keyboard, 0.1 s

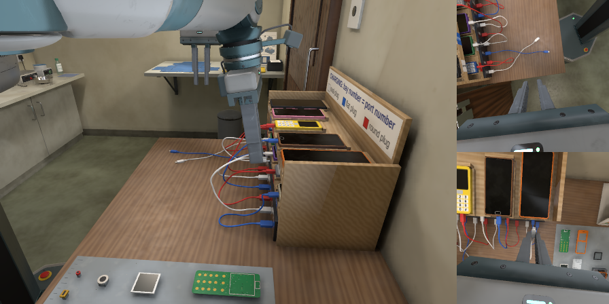R 53 242 472, 17 99 -2, -15 0 -99, 11. L -92 207 944, -2 98 -21, -100 0 8, 24. Camera 416, 0 45 89, 100 0 0

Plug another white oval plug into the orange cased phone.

R> d3 f1 x11
